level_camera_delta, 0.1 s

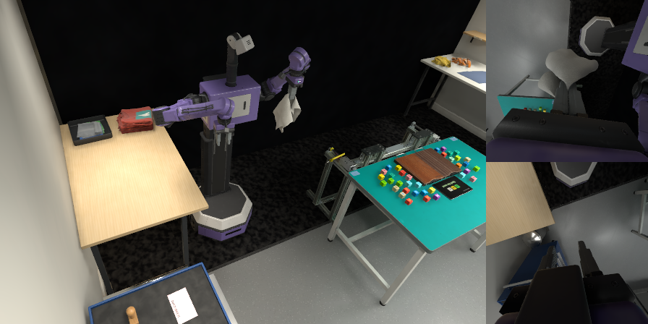R -19 1006 1317, 0 100 0, 94 0 35, 44. L 315 815 1489, 1 100 0, -36 0 93, 6. Base. Camera 2219, 5 65 76, 100 -8 0

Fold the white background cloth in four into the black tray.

R500500500 L500500500500500500494 B482500500
